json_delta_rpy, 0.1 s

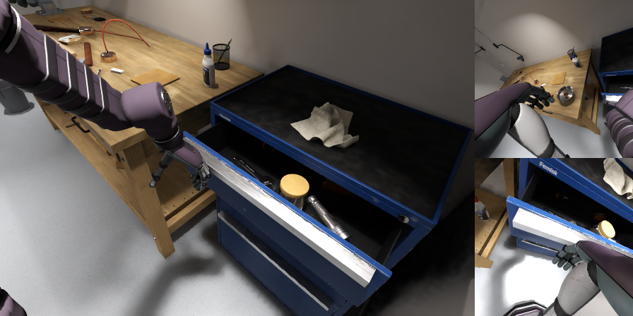R 508 -243 898, -16 34 -93, 38 -84 -38, 100, tips 15 -15 140, 21 99 141, 4 100 140, -12 100 136, -27 103 121. L 487 -52 1307, 0 0 -100, -100 0 0, 114, tips 15 24 137, 21 -109 141, 4 -109 141, -13 -110 136, -28 -111 118. Camera 64 -386 1397, 73 -3 -68, -3 -100 2

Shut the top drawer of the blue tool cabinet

{"right": {"position": {"x": 11.6, "y": -11.5, "z": -0.4}, "grip": 0.89}}
